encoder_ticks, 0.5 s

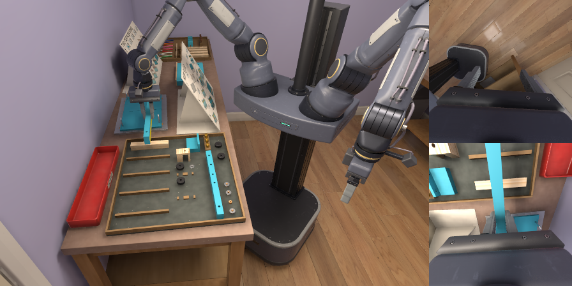R joints 13 38 -11 88 -17 48 -58, 494 -377 123, 1 0 -100, 75 -66 1, 19. L joints 28 21 4 112 -29 42 -89, 377 371 141, 0 -1 -100, 100 7 0, 90. Torso joints 587. Base. Camera 1025 420 713, -60 -51 -62, -65 76 0
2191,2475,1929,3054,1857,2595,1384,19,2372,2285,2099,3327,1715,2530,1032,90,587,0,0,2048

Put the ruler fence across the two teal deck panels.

2371,2487,1952,2924,1889,2657,1182,11,2371,2285,2099,3327,1714,2530,1033,90,587,0,0,2048
